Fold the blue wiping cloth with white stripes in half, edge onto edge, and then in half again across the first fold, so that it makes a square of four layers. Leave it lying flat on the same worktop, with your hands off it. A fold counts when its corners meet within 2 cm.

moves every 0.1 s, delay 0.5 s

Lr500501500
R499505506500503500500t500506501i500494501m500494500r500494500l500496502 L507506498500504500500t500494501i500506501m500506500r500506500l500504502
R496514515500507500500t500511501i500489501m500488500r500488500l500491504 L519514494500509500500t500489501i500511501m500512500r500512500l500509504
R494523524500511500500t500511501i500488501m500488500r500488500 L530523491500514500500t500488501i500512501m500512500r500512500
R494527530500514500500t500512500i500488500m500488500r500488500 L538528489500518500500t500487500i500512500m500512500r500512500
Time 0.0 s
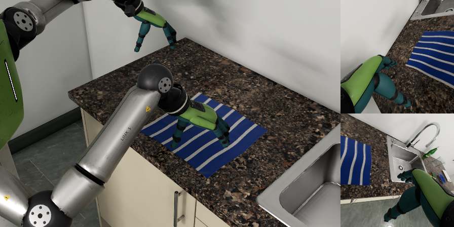C539 R521665430499600500597501523096t515488623i521606624m504606625r487607622l472604602e446658369 L493661538500600500403500476096t515512623i521394624m504394625r487393622l472396602e417640597

R493529534500516500500t500512500i500489500m500488500r500488500l501494503 L542531488500521499500t500488500i500511500m500512500r500512500l501506503
R492531535500517500500t500512500i500489500m500488500r500488500l501490503 L544532487499521499500t500488500i500511500m500512500r500512500l501510503
R492529532499516499500t500507500i500495500r500493500l501490502 L542530488499520499500t500494500i500505500m500507500r500507500l501510503
R492528533499515499500t500512500i500495500m500498500r500495500l500491501 L542529488500520499500t500487500i500505500m500502500r500504500l500509501
R493526532500515500500t500501500i500498500m500498500r500498500l500498500e503503529 L541528489500520499500t500499500i500502500m500502500r500502500l500502500
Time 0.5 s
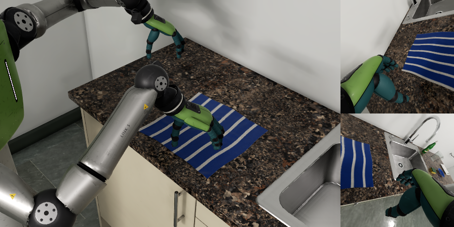C539 R519672437499600500599501511080t515499624i521593626m504594625r488595622l472596606e447661373 L502669535500600500400500492079t515500624i521407626m504406625r488406622l472404606e421646594

R492526532500515500500t500503500i500496500m500496500r500497500l500496500e506494526 L540528488500520499500t500498500i500504500m500504500r500503500l500503500
R493524529500514500500t501512498i500492499m500494499l500497500e506489524 L537526489500518498500t501487498i500509499m500507499r500503500l500503500
R493524529500514500500t502528493i500485497m500491498e506489526 L537526490500517498500t500499500i500502500m500502500l500502500
R495523526500513500500t500504500i500497500m500498500e505488525 L535525491500516499500t500491499i500505500m500503500l500502500
R495523524500511500500t499489502i500506501m500502501e504488524 L531523491500515499500t499507500i500497500m500499500
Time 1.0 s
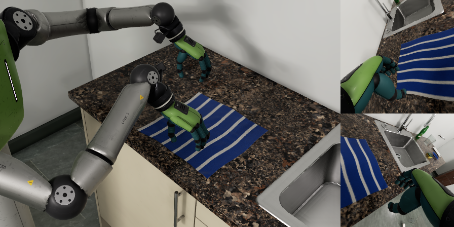C539 R514688456500600500598500480051t515515624i521581626m504582625r488581622l473584609e449669389 L525686529499600500405500531050t515484625i521419626m504418625r488419622l473417610e434662584

R495520520500510500500e503489522 L526520492500513499500t500505500
R495518517500508500500e501491520 L522517494500510499500
R498511511500505500500i500501500e500495513 L515511497500506499500
R499505505e500498506
Rt500499500
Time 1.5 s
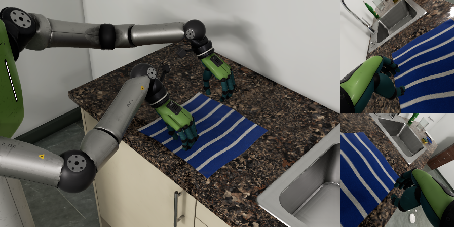C539 R511701471500600499590500456028t516530622i521571625m504574625r488579622l473580609e451664403 L544700523500600500420500560038t515478624i521425625m504423625r488422622l473419609e448670569

hold
L500500500500500500500
R502503503500501500500e500498504 L503506503500501500500
R504510508e500494511 L508513507
R504514508500501500500e500496511 L508517507500501500500
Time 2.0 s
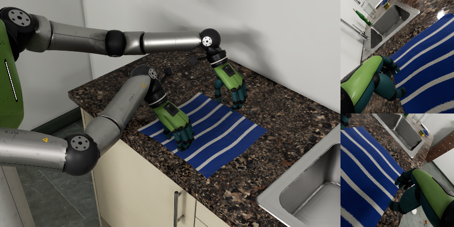C539 R509708477500600499585499447046t515517625i521578625m504577625r488579622l473580609e452660412 L552707521500600499428501570046t515484624i521423625m504422625r488422622l473420609e456671559

R503513504e499501506 L504516504
R501511501 L500512501
R500509500 L500508499
R500506500 L500506499
R500505500 L500505500
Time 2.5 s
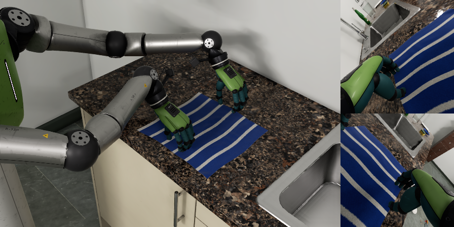C539 R511711479500600499584499446046t515516625i521578625m504577625r488579622l473580609e452659416 L555711523500600499429501571046t515484624i521423625m504422625r488422622l473420609e457672557

hold
L500503500
L500503500
Rt501500500
Ri500499500m500499500r500499500 Ll500499500
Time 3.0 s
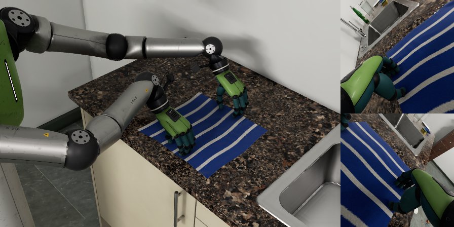C539 R511715480500600499584499446047t514516625i521578625m504577625r488579622l473580609e451660416 L555715523500600499429501571046t515484624i521423625m504422625r488422622l473420609e457673556

R500505499t501505500i500495500m500495500r500495500l500495500 L500504501t499495500i500504500m500504500r500505500l500504500
R500507499 L500506501
Ri500495500m500495500r500495500l500495500 L500507500i500504500m500504500r500505500
Ri500495500m500495500r500495500l500495500 Lt500496500i500504500m500504500r500505500l500504500
Rt501505500i500495500m500495500r500495500l500495500 Li500504500m500504500r500505500
R500507499i500495500m500495500r500495500l500495500 Li500504500m500504500r500505500l500504500
Rt501506500i500494500m500495500r500495500l500495500 Lt500495500i500504500m500504500r500505500l500504500
Rt501506500i500494500m500495500r500495500l500495500 Li500504500m500504500r500505500l500504500
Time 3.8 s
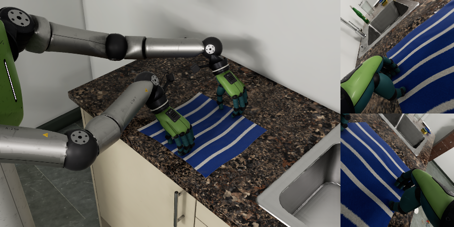C539 R511715480500600500584500446041t514517624i521574625m504573625r488574622l473576609e451661416 L555715523501600500429501571041t515482624i521426625m504426625r488426622l473423609e457673556

R501507499t501507500i500494500m500495500r500495500l500495500 Li500504500m500504500r500505500l500505500
Rt501507500i500494500m500495500r500495500l500495500 Lt500494500i500504500m500504500r500505500l500505500
Rt501508500i500494500m500495500r500495500l500495500 L500506501i500504500m500504500r500505500l500506500
Rt501508500i500494500m500495500r500494500l500495500 Lt500493500i500504500m500504500r500505500l500506500
R500506498t501509500i500494500m500495500r500494500l500495500 Lt500493500i500505500m500504500r500505500l500506500
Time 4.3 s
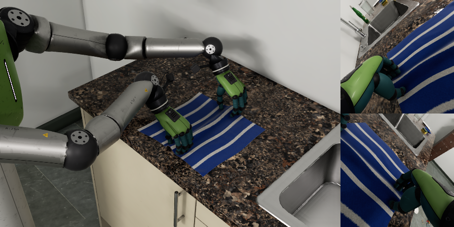C539 R511715480500600500584500446033t514518625i521567626m504566625r488567622l472568609e451661416 L555715523500600500429500571036t515482624i521431625m504432625r488434622l473429609e457673556

Rt501510499i500493499m500495500r500494500l500495500 Lt500493500i500505500m500504500r500505500l500506500
R501506498t501510499i500493499m500495500r500494500l500495500 L501505500t500493500i500505500m500504500r500505500l500506500
R501505499t500509499i500494499m500495500r500494500l500495500 Lt500492499i500505500m500504500r500505500l500506500
Rt500507500i500495500m500495500r500494500l500495500 Lt500492499i500505500m500504500r500506500l500506500
R501504499t500507500i500496500m500495500r500495499l500494500 L500504500t500492500i500505500m500504501r500506500l500506500
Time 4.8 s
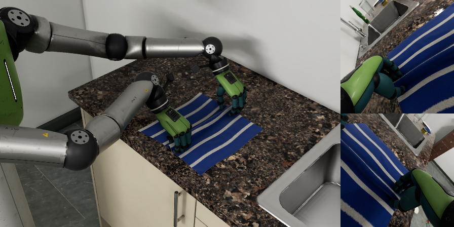C539 R511715480500600500584500446021t514523625i521559626m504558625r488559622l472561609e451661416 L554715523500600500429500571026t515479625i521437625m504438625r488441622l472437610e457673556

Rt501507500i500496499m500495500 Li500505500m500504500l501505499
Rt501508499l501497500 Lt500495500i500505500m500505500
R501501499 L500501500t500493500i500506499m500505500
R501497499t501513496i499495498m500497498 L500497500t500493500m500505500
R500487499t502521493i498491496m500495497 L500486500t500493500i500504499m500505500
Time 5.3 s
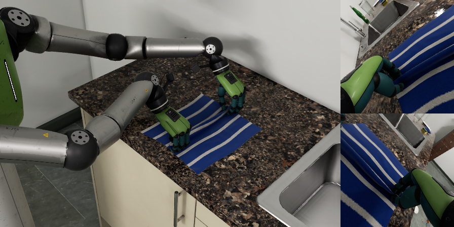C539 R511715480500600500584500446003t514533625i521550625m504550626r487549622l472553609e451661416 L555715523500600500429501571011t515470624i521445626m504444625r487449622l472447610e457673556

R499474499t503526489i498488494m501494496 L499474501t500491499
R500476500t503526490 L500476500t500493498m500502499
R500489500 L500489500t501485495i498508497m500504497
Lt502477491i498513495m501507496
R500500500 Lt503473489i498515494m501508496
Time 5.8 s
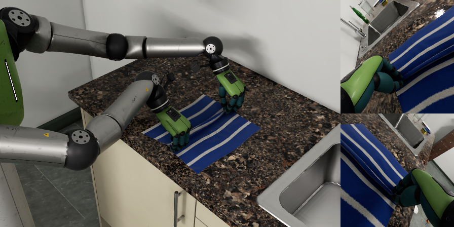C539 R511713480500600499584500446000t514535625i521547625m504547625r487547621l473549609e452660416 L555713523500600499429501571000t515464626i522450626m504451626r488453622l473451609e457672557

hold
hold
Li494511495
Rt504525491 Lt502475490i494510496m500507496
R506493495500499500500t503523491i500489495 L504492498500499500500t501477491i494509496
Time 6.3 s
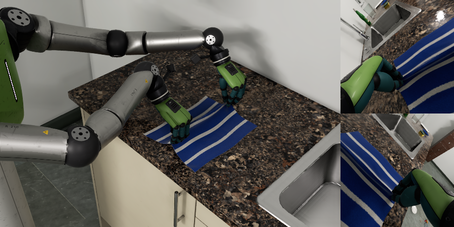C539 R511706480500600499584499446000t514535625i520547624m505547625r487547621l473549609e453657415 L555707523500600499429501571000t515462625i524451625m504451626r488453622l473451609e458670557

R514483489500497500500t503522492i500490496m500495497e505486490 L509483495500497500500t501478492m501506497
R521475484500495500500t503521492e507476485 L513476493500494500500t502480492i495510496
R525473482500493500500t503521493i501491496e507472484 L515474492500493500500t502481493m501506497
R526473481500493500500t503520493m500495498e505476485 L515473491500493500500
R528473479500493500500 L516473490500493500500
R529474480500492500500 L517474490501493500500t503481493
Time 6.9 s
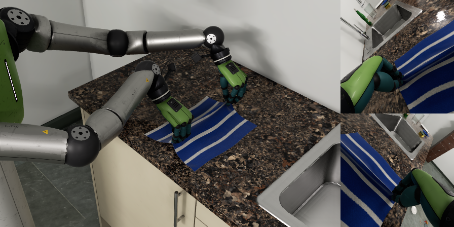C539 R514703478500600499585499447000t513535625i519547624m505547625r487547621l473549609e453654414 L556703522500600499428501569000t515461625i524451625m503451626r488453622l473451609e460669556

R530474479501492500500t502518494 L517474490501492500500
R529476479500492500500 L516476489500492499500i499510496
R529477479500492499500e501479495 L516477489500493499500
R528480481500493499500e500479499 L516480490501493500500
R527482482500494500500e500486503 L515482490501493500500
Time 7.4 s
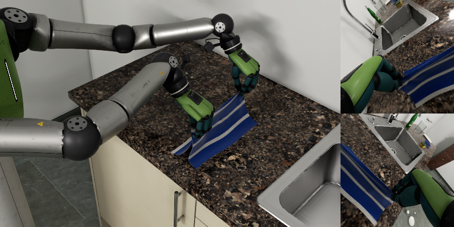C539 R527690468500600499591499458000t515536625i522548625m504547626r487547621l473549609e456644408 L564690518500600499420501560000t514462625i521451625m503451626r488453622l473451609e465662551

R522487485500494500500i497490496 L511486492500494499500
R518490488500495499500 L508490495500495499500
R504500496500497499500i498490496 L498500500
R489511504 L487511506
R479518509 L478519511
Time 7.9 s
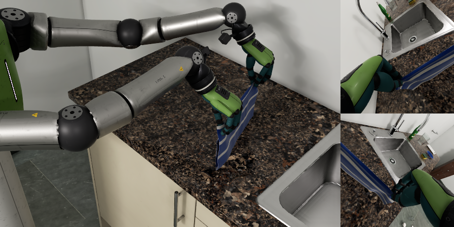C539 R544677457500600500596500472000t515537625i522549625m504547626r487547621l473549609e456634406 L573677511500600500412500547000t514462625i520451625m503451626r488453622l473451609e473650539

R474519512 L473520513e480524535
R470517514 L469516515
R467513515500500501500e499504488 L465514517
R466513516 L464514517
R466515516 L465517516
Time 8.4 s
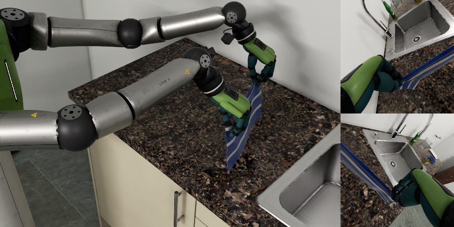C539 R545677456501600500597499477000t515537625i521549625m504547626r487547621l473549609e456634405 L572678511501600500410501543000t514462625i520451625m503451626r488453622l473451609e473652540

R468520515 L467521516
R471523514 L469524515
R472527513 L470527514
R474529512 L472530513
R476530512 L475531512
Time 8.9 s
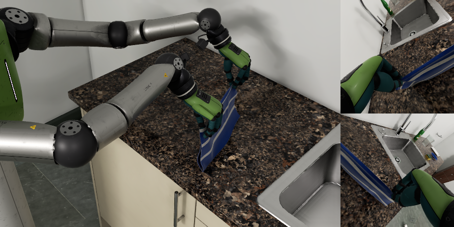C539 R528686464501600500597499477000t515537625i521549625m504547626r487547621l473549609e456638397 L555686519502600500410502543000t514462625i520451625m503451626r488453622l473451609e460663559

R478530511 L477530511
R481527509 L479527510499500501500
R482524508 L481525509
R485520507e496517503 L484521507500500501500
R487516506e495521503 L486517506
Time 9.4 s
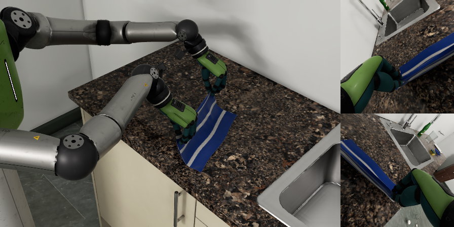C539 R513699471501600500597499477000t515537625i521549625m504547626r487547621l473549609e455646396 L539699527502600500410502543000t514462625i520451625m503451626r488453622l473451609e445669574

R492509504e496516502 L492510504
R496504502
R499501500
hold
hold
